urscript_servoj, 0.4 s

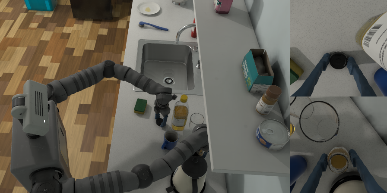R joints 86 6 -74 32 -133 100 -48, 760 -103 59, 15 13 -98, 67 -74 0, 59. L joints 90 26 -96 73 -120 102 29, 634 159 19, 0 0 -100, 26 -97 0, 48. Camera 276 -660 1338, 19 60 -78, 96 -26 3
servoj([1.4944, 0.1008, -1.2961, 0.5557, -2.3169, 1.7405, -0.8386]) # right
rq_move(134) # right
servoj([1.5660, 0.4609, -1.6736, 1.2655, -2.0916, 1.7734, 0.5145]) # left
rq_move(155) # left

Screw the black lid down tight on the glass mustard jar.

servoj([1.5339, 0.1131, -1.3067, 0.5718, -2.2993, 1.7889, -0.8936]) # right
rq_move(155) # right
servoj([1.6091, 0.4656, -1.6694, 1.2886, -2.0847, 1.8176, 0.5454]) # left
rq_move(175) # left
